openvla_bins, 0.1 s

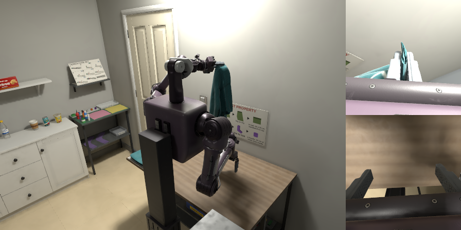R 343 324 1419, 7 92 38, 70 23 -67, 110. L 316 -327 1459, 94 -11 32, 23 -50 -84, 9. Base. Camera 1100, -7 -92 -39

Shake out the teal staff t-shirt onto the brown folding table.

128 128 128 128 128 128 255 128 128 127 128 128 128 12 128 128 128
